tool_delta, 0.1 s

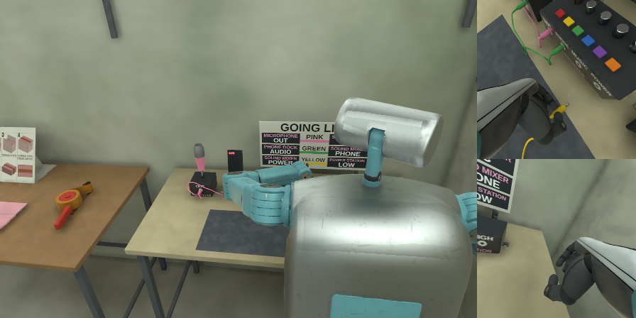R 614 851 998, -9 94 33, 70 -17 69, 11, tips 17 29 106, 17 66 108, 6 43 74. L 238 925 1116, 62 78 6, 78 -61 -12, 0, tips 18 -36 106, 19 -56 108, 7 -45 63. Base. Camera 967, -3 51 86, 100 6 0

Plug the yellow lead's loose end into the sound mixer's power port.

R500500500500500500501t500500500i500500500m500500500 L504499506500500501500t502487493i503514491m500500500
